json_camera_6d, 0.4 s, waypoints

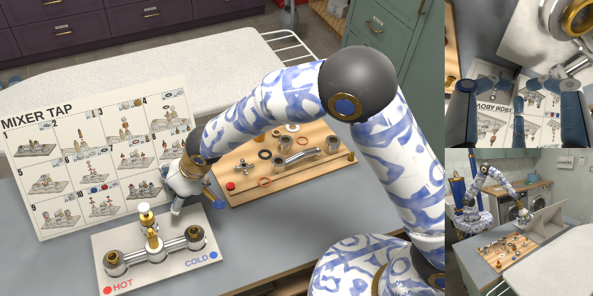R -105 108 979, -29 45 84, -91 14 -39, 28, tips 0 -22 132, 19 11 132, -19 11 132. Base. Camera 853, -3 -68 -73
{"arm": {"position": [-0.105, 0.108, 0.979], "rotation": [0.297, 0.882, -0.365, -0.909, 0.144, -0.391], "gripper": 0.028, "thumb": [0.000, -0.022, 0.132], "index": [0.019, 0.011, 0.132], "middle": [-0.019, 0.011, 0.132]}, "base": [0.000, 0.000, 0.000]}

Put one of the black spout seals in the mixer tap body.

{"arm": {"position": [-0.114, 0.129, 1.017], "rotation": [0.264, 0.895, -0.359, -0.923, 0.126, -0.365], "gripper": 0.028, "thumb": [0.000, -0.022, 0.132], "index": [0.019, 0.011, 0.132], "middle": [-0.019, 0.011, 0.132]}, "base": [0.000, 0.000, 0.000]}
